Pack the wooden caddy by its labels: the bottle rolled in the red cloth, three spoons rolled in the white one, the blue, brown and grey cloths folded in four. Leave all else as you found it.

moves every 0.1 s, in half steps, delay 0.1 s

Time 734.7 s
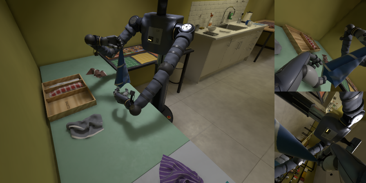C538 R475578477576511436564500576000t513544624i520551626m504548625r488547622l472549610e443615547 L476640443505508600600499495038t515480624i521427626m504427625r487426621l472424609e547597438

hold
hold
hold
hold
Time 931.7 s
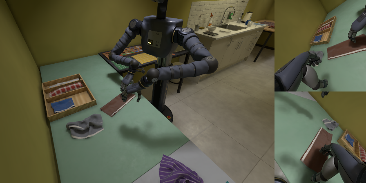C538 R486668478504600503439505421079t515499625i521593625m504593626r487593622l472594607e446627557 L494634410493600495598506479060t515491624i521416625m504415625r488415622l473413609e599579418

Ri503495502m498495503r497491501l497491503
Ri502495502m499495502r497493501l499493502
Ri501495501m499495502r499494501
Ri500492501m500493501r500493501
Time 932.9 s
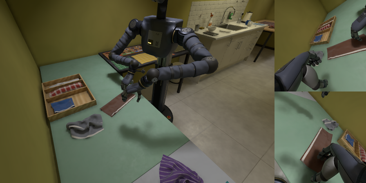C538 R486668478504600503440505421049t515498625i521561627m504563627r487561623l471580610e446627557 L494634410493600495598506479060t515491624i521416625m504415625r488415622l473413609e599579418

R500508500i500494499m500492498r501494499l501498500
R499512502i500496499m500494498
R499514502
R499516502500502500500l500499499
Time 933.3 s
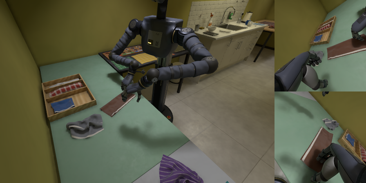C538 R486670478504600503439505421043t515498625i521556626m504556625r488557622l472578610e447627558 L494634410493600495598506479060t515491624i521416625m504415625r488415622l473413609e599579418

R500516500
R500514500l500498499
R500514500l501497500
R498514499l501497500
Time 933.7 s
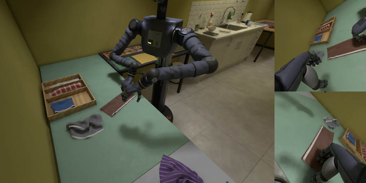C538 R486673478504600503439505421043t515498625i521555626m504556625r488557622l472576609e448628559 L494634410493600495598506479060t515491624i521416625m504415625r488415622l473413609e599579418

R500512500
R500508500
R499506502500502500500
hold
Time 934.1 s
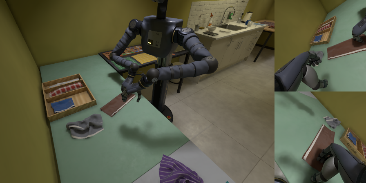C538 R486676478504600503438505421043t515498625i521555626m504556625r488557622l472574609e448629560 L494634410493600495598506479060t515491624i521416625m504415625r488415622l473413609e599579418

R500502500
hold
hold
hold
hold
R500502500
R500504500
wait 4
R504504502
R512504504500502500500
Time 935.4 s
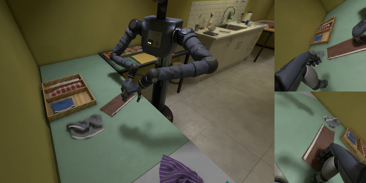C538 R486676478504600503438505422042t515498625i521555625m504555625r488557622l472574609e449629560 L494634411493600495598506479060t515491624i521416625m504415625r488415622l473413609e599579418

R521504507499504502500
R529504509499506502500
R533504510499508502500
R533504510498508504500
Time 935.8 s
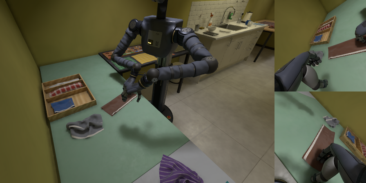C538 R491676479503600501434503425042t515498625i521555625m504555625r488557622l472574609e453632559 L494634411493600495598506479060t515491624i521416625m504415625r488415622l473413609e599579418

R531504509500508504500
R528504508501510503500
R528504508499508502500
R525504508499508502500
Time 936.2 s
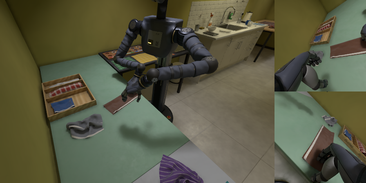C538 R498676481500600500429500429042t515498625i521555625m504556625r488557622l472574609e459635557 L494634410493600495598506479060t515491624i521416625m504415625r488415622l473413609e599579418

R523504508499508502500
R521504507498508504500
R519506507500508504500
R517504507498508504500
